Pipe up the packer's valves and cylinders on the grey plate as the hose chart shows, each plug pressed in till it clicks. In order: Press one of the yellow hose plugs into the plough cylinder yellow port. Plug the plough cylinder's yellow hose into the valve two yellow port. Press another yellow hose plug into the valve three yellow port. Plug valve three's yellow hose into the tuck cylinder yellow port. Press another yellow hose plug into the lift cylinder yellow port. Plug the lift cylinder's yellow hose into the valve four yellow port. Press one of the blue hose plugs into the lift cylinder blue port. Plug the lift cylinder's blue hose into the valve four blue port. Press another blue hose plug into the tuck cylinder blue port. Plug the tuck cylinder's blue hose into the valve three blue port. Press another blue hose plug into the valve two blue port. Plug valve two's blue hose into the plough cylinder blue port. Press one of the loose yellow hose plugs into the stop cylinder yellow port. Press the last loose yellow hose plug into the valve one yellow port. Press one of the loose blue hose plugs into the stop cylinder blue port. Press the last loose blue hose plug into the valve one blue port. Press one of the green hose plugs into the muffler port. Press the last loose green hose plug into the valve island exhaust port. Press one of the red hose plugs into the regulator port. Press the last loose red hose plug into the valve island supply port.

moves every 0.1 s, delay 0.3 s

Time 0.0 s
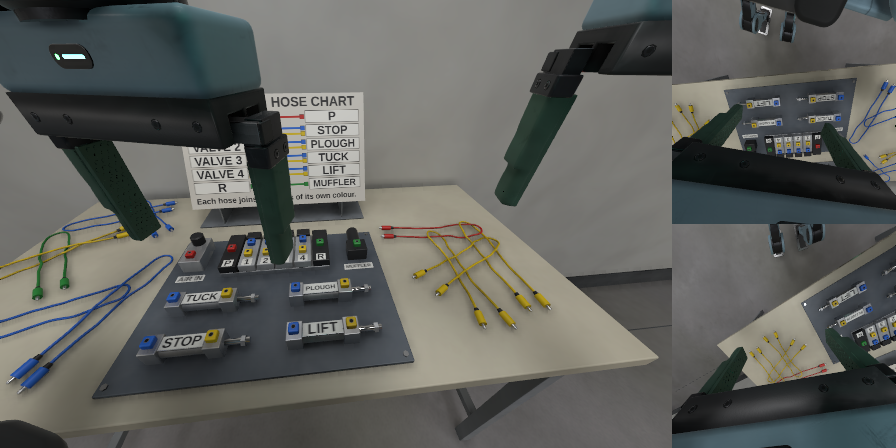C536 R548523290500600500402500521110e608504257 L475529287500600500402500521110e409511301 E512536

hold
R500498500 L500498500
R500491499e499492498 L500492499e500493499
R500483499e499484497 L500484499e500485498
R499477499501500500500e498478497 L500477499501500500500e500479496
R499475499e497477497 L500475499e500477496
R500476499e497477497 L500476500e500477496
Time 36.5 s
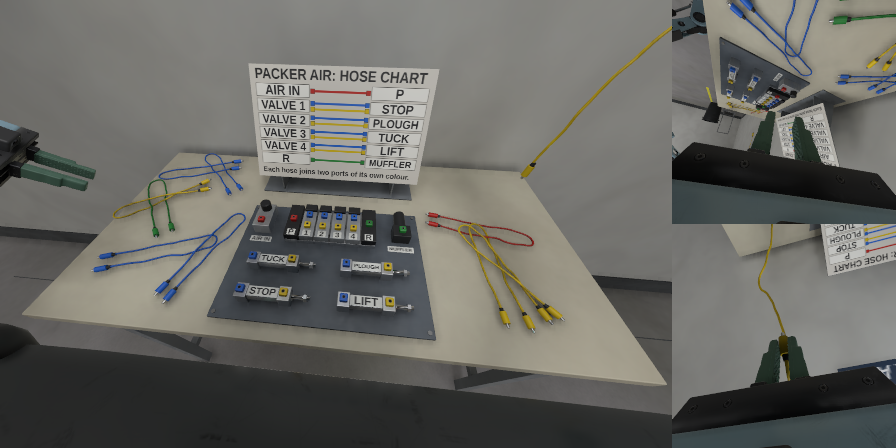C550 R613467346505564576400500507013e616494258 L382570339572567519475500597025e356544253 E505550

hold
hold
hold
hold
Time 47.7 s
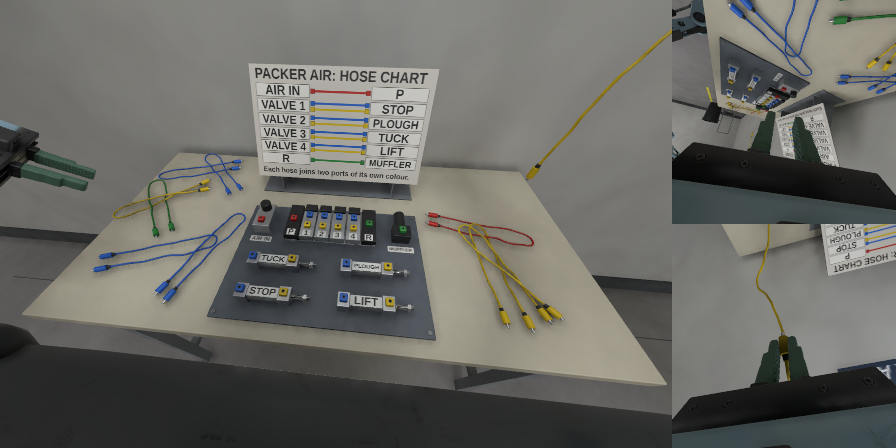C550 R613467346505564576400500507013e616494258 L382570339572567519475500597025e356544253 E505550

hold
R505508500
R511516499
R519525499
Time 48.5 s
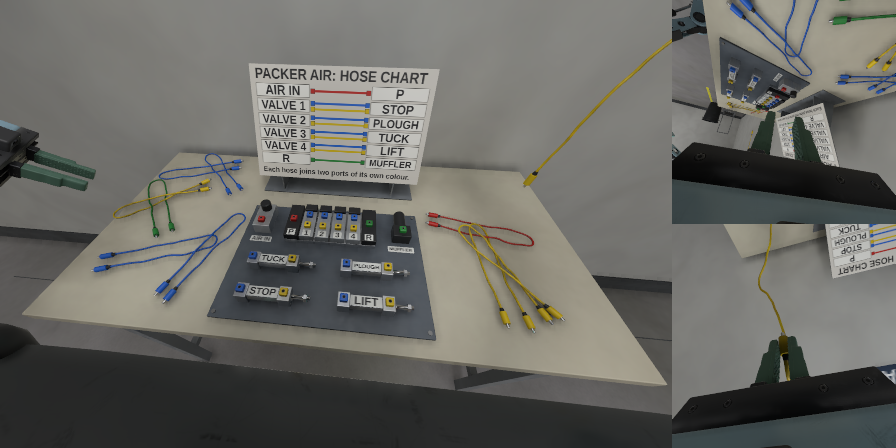C550 R618474345506564577400500507013e622499256 L382570339572567519475500597025e357544253 E505550

R515552498e522530478
R509548499
R505542499
R502534500
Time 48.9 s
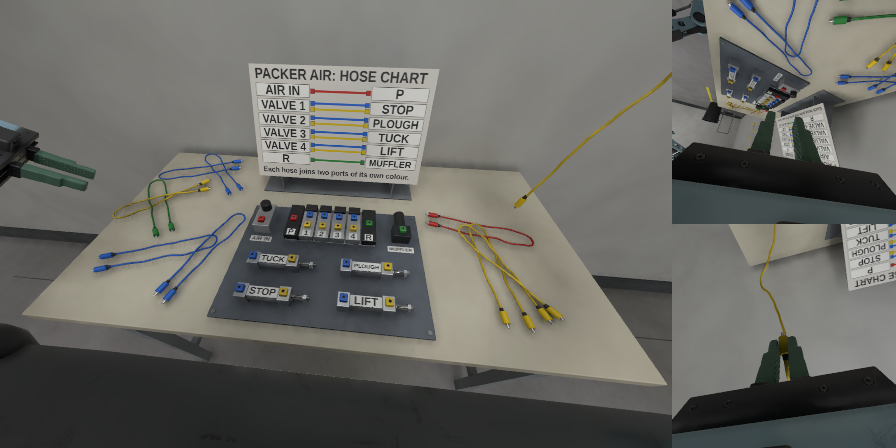C550 R628494345506564577400500507013e634514249 L382570339572567519475500597025e356544253 E505550

R501528500
R500523500
R500519499
R500516499
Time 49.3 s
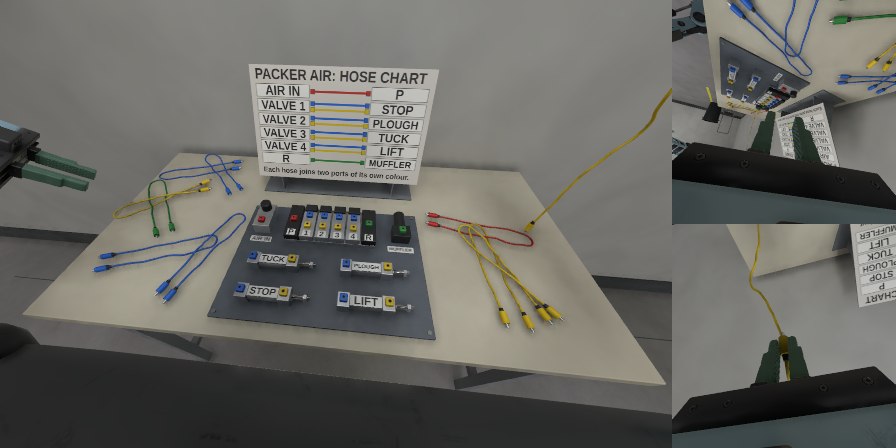C550 R630513344505564577400500507013e640525242 L382570339572567519475500597025e356544253 E505550

R500514500
R501512500
R500510500
R500505500
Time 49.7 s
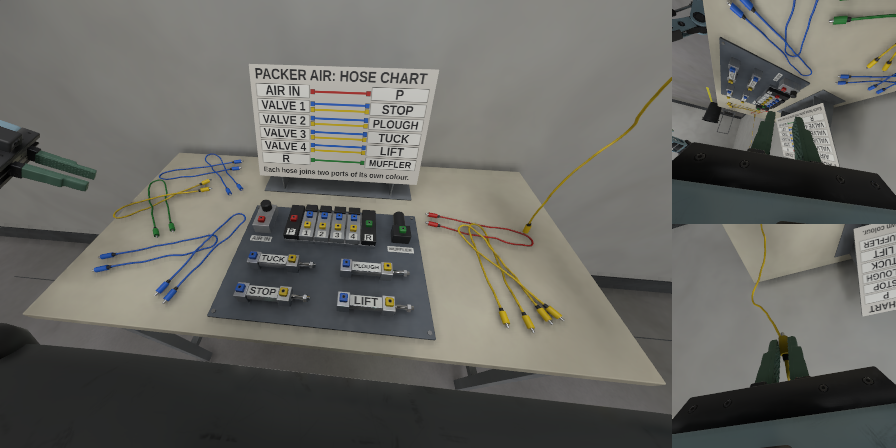C550 R630522344505564577400500507013e641529239 L382570339572567519475500597025e356544253 E505550

R500502500
hold
hold
hold
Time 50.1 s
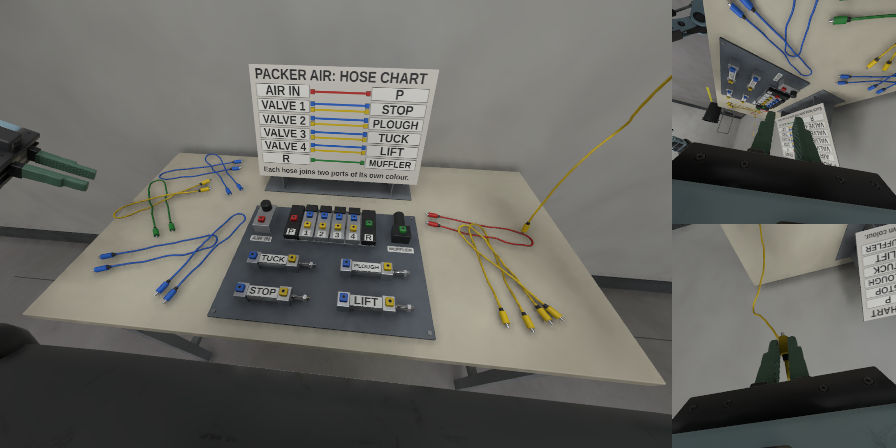C550 R631526344505564577400500507013e642531238 L382570339572567519475500597025e356544253 E505550

hold
hold
R492504499499499500500
R482509498499497499500
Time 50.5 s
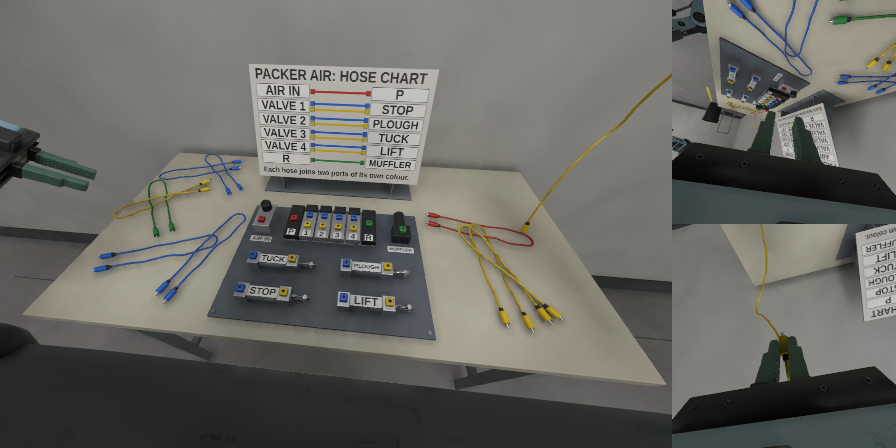C550 R631526344505564576400500507013e642531238 L382570339572567519475500597025e356544253 E505550

R472516496499495499500
R464520493498493499500
R457524491497490499500e500501497
R452526491497488499500
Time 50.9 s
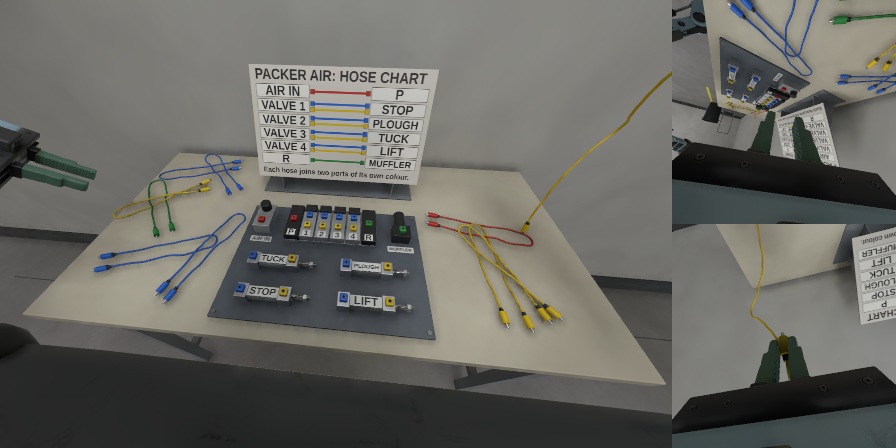C550 R627528344504565576400501505013e642531238 L382570339572567519475500597025e356544253 E505550

R450527490497487499500
R450527490496486499500
R451527490495485498500
R451528490495484498500
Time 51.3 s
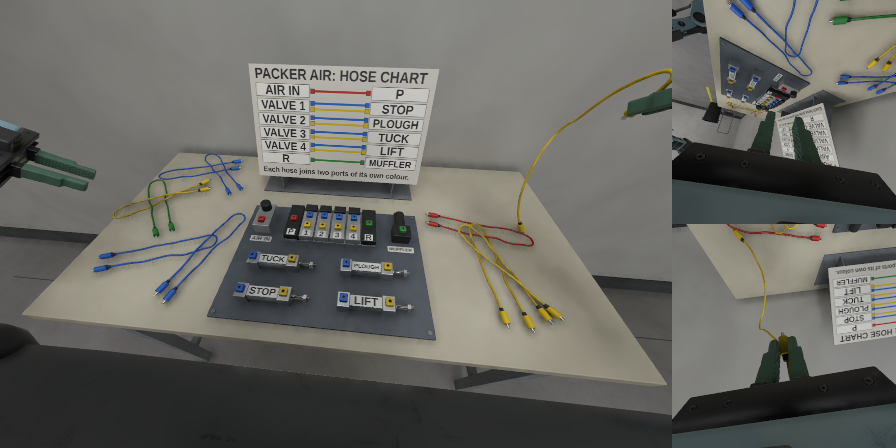C550 R609538340495567574400503491013e643532236 L382570339572567519475500597025e356544253 E505550

R452531491496484498500e496501514
R454533491496483498500e497500514
R456535491495483498500e495501517
R457538491495484499500e493504520
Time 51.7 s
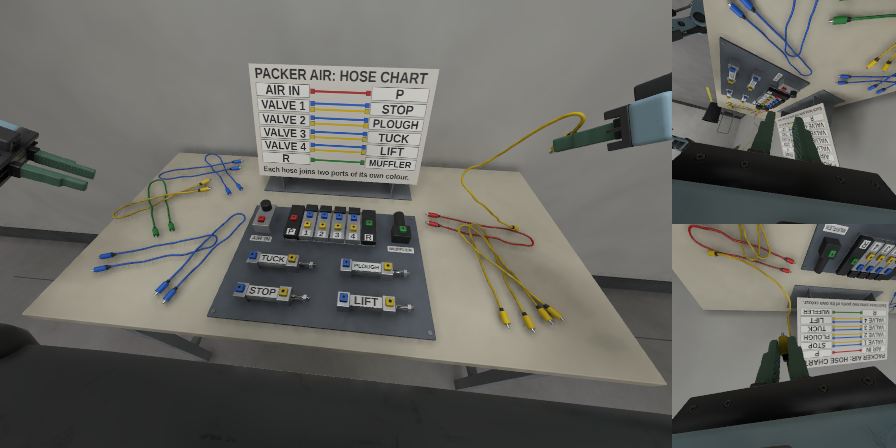C550 R587550336482572566405504469013e642533240 L382570339572567519475500597025e356544253 E505550

R458539490496484499500
R460539489496485498500
R460539487496486498500
R460538486497486498500
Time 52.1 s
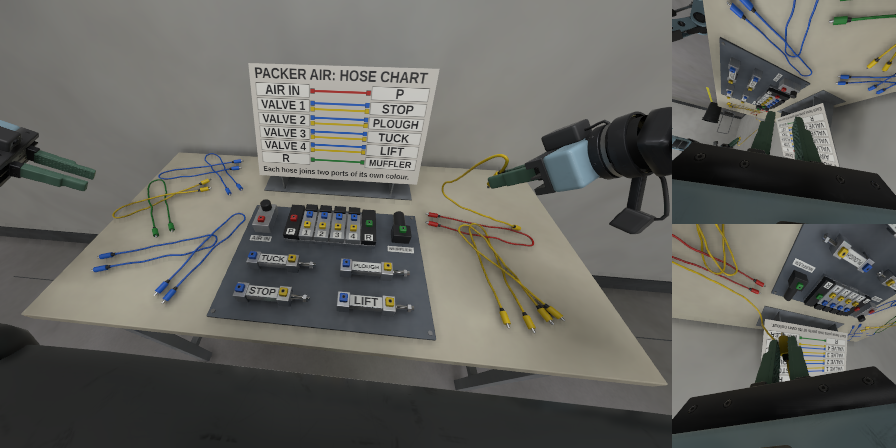C550 R565568331467578554417504444013e638535250 L382569339572567519475500597025e356543253 E505550

R462538483497487499500
R464538482497488499500e486510523
R469535485497491499500e486509522
R474533489498493499500
